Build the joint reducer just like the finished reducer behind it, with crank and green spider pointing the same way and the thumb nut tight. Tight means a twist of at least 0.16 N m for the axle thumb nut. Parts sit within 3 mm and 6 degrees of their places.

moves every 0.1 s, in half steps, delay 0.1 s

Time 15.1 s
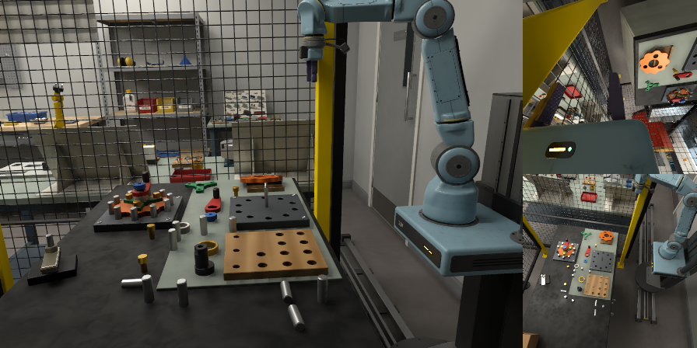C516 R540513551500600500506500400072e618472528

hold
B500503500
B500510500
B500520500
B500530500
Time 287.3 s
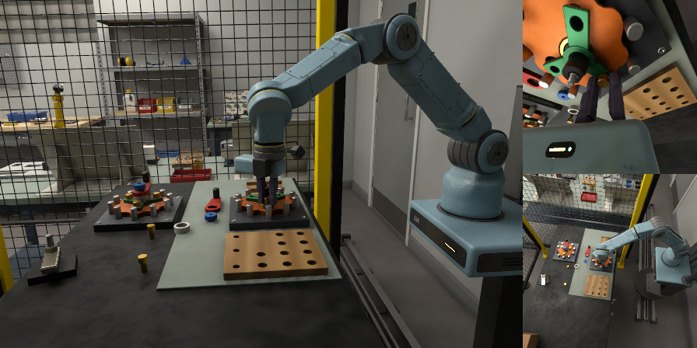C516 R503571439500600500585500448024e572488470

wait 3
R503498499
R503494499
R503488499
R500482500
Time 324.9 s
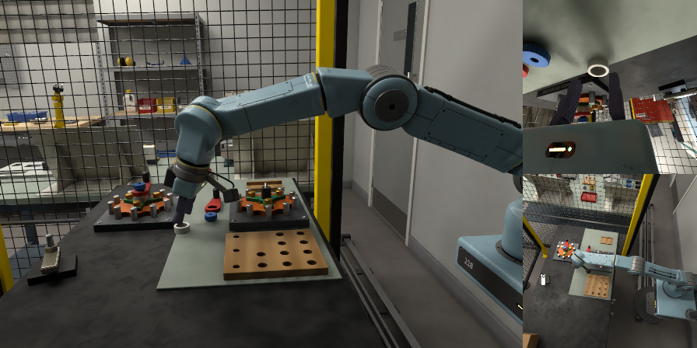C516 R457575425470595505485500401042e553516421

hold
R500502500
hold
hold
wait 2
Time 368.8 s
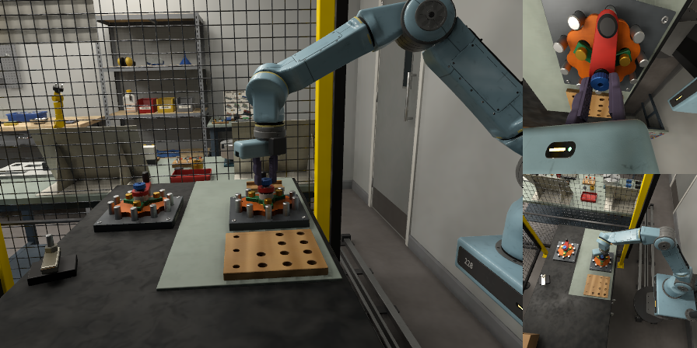C516 R504563451500600500592500538025e580481448

R501502496500538500500
R501500496500540500500
R501500496500540500500
R501500496500538500500
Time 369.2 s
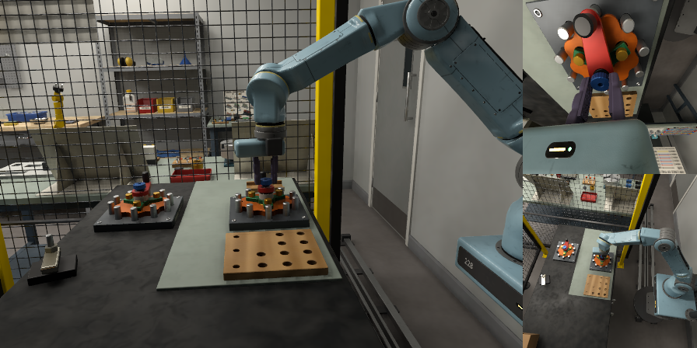C516 R504563450500600500599500510025e580481445

R501502496500538500500
R501502496500538500500
R501502496500538500500
R499502496500538500500
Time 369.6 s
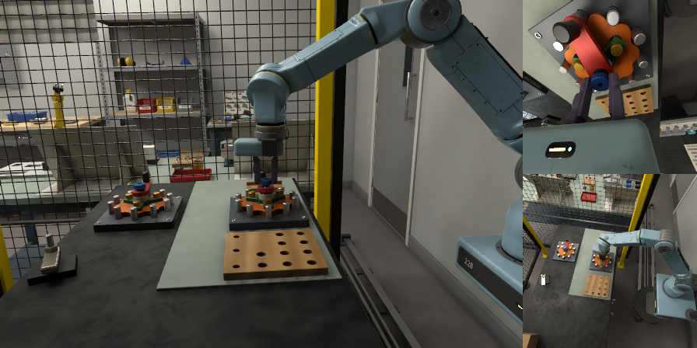C516 R504563449500600500598500482025e580481443

R499502496500540500500
R499502496500538500500
R499502496500538500500
R499502496500538500500
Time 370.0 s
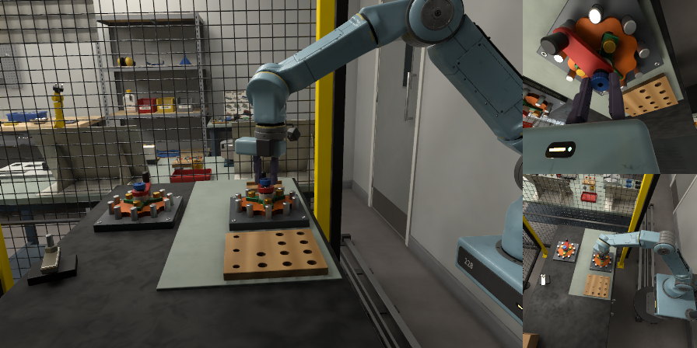C516 R504563448500600500589500454025e579481440

R498502495500540500500
R499502496500538500500
R499502497500538500500
R497502497498538499500
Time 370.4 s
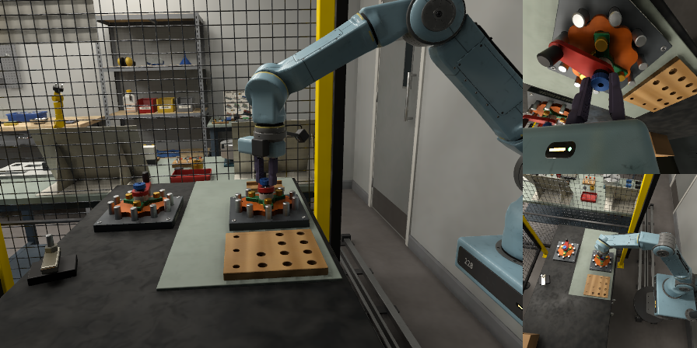C516 R504563447500600500572500430025e579481438

R497502497500538500500
R497502497500538500500
R497502497498538499500e494504481
R497502497500538500500e494504481
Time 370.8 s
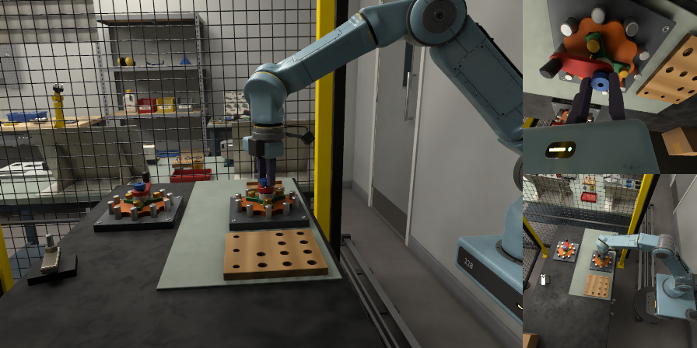C516 R503563447500600500549500413025e578481434

R496502499500538500500e494504487
R496502499498538499500
R496502499500538500500
R496502499500538500500
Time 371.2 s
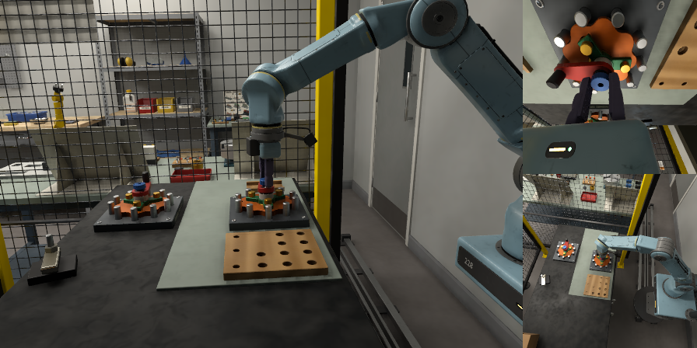C516 R502563446500600500522500402025e577482432

R496502499500540500500
R496502499500540500500
R496502499498538499500
R496502499498538499500
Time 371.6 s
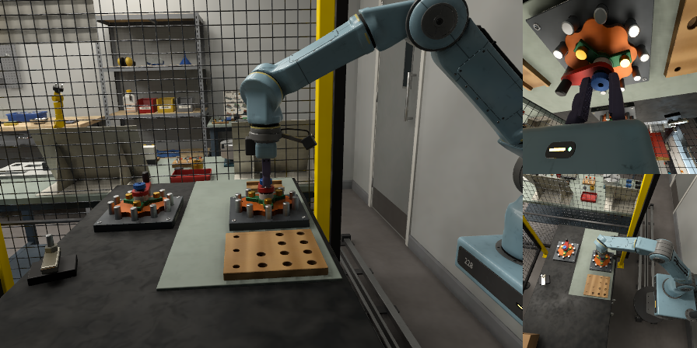C516 R501563446500600500493500400025e576483429

R496502499500538500500
R496502501500536500500
R496502501500530500500
R498502499500522500500
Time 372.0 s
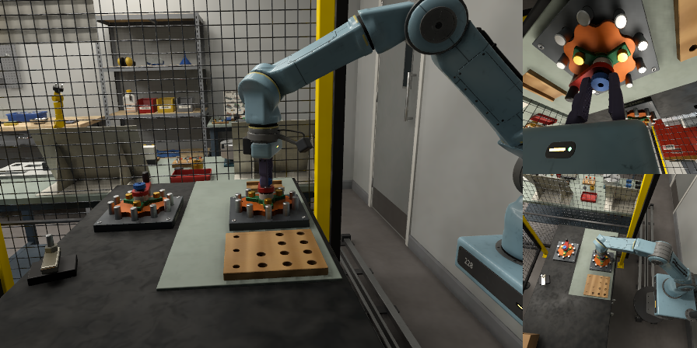C516 R500563446500600500466500406025e575484427

R498500499498512499500
hold
R500500500500500500500
hold
